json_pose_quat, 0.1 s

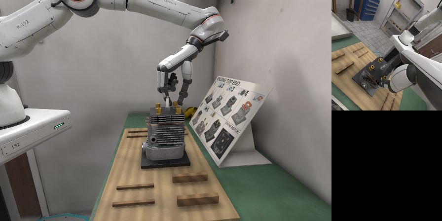R 607 186 1008, 1 0 -100, -88 -47 0, 5, tips 21 48 177, 22 87 179, 9 62 105, -14 57 94, -30 55 84. Base. Camera 686 -410 1144, -18 94 -28, 98 18 -1
{"arm": {"position": [0.607, 0.186, 1.008], "rotation": [0.000, -0.856, 0.516, -0.003], "gripper": 0.005, "thumb": [0.021, 0.048, 0.177], "index": [0.022, 0.087, 0.179], "middle": [0.009, 0.062, 0.105], "ring": [-0.014, 0.057, 0.094], "little": [-0.030, 0.055, 0.084]}, "base": [0.000, 0.000, 0.000]}

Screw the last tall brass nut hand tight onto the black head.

{"arm": {"position": [0.608, 0.187, 1.009], "rotation": [0.000, -0.846, 0.534, -0.003], "gripper": 0.000, "thumb": [0.021, 0.051, 0.177], "index": [0.023, 0.083, 0.178], "ring": [-0.014, 0.058, 0.093]}}
